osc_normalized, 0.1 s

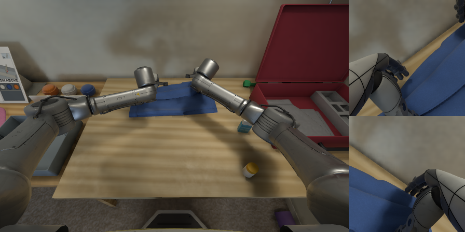R 833 -130 847, 13 0 -99, 99 0 13, 82, tips 11 3 134, 25 101 136, 7 102 135, -11 101 131. L 779 107 846, 14 0 -99, -99 0 -14, 83, tips 11 -2 134, 25 -101 135, 7 -101 135, -11 -101 131. Base. Head 0 50. Camera 133 0 1403, 63 0 -77, 0 -100 0

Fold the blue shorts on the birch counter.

[-0.002, -0.006, -0.037, 0.001, 0.064, 0.001, -0.63, 0.000, 0.000, 0.000, 0.000, 0.000, 0.000, 0.006, -0.006, 0.000, 0.000, 0.000, 0.000, 0.002, 0.002, -0.030, -0.003, 0.051, -0.002, -0.64, 0.000, 0.000, 0.000, 0.000, 0.000, 0.000, 0.000, 0.000, 0.000, 0.000, 0.000, 0.000, 0.000, 0.000, 0.000, 0.000, 0.000]
